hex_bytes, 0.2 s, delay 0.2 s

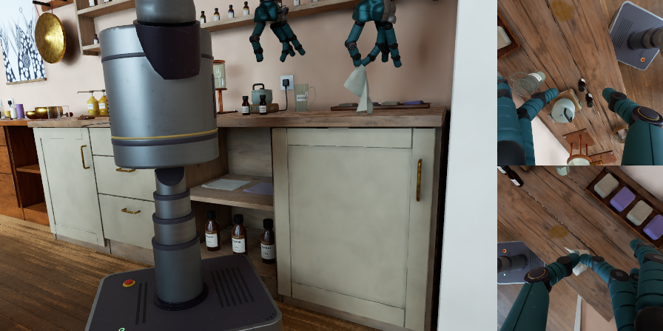R 455 -119 1416, -12 90 42, 98 3 20, 0, tips 0 -15 233, 37 124 232, 0 11 234, -37 139 227. L 116 -179 1665, 1 100 1, -82 1 -57, 104, tips 0 68 232, 37 -160 210, 0 -65 234, -37 -164 207. Camera 992, -1 20 98, 100 5 0

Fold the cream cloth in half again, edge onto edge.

7FB8BA8C97B57B8817FF48008008008008008008008008008008008007FF8067FD8008008007B5800800800800800800800800800800800800
